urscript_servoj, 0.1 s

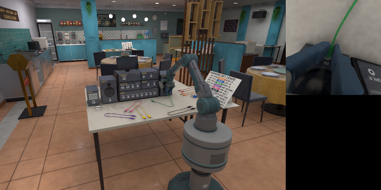R joints -4 41 84 2 42 -6, 710 56 841, 22 4 -98, -15 99 1, 11. Torso joints 65. Base. Camera -973 705 1511, 91 -20 -36, -22 -98 -1
servoj([-0.0739, 0.7216, 1.4676, 0.0337, 0.7292, -0.1004])
rq_move(223)
set_torso([0.065])
set_base([0.000, 0.000, 0.0000])

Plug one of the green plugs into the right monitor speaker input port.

servoj([-0.0733, 0.7280, 1.4545, 0.0344, 0.7269, -0.1023])
rq_move(255)
